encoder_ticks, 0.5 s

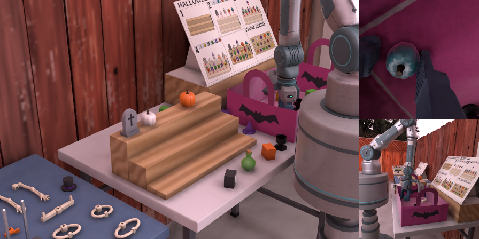R joints 31 46 138 -1 -4 110, 318 -171 20, 0 0 -100, 65 -76 0, 54. Torso joints 208. Base. Camera -425 1415 861, 54 -72 -43, -80 -60 -1
2398,2575,3617,2037,1998,3298,54,208,0,0,2048

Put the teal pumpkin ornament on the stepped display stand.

2398,2575,3616,2036,1999,3298,29,208,0,0,2048
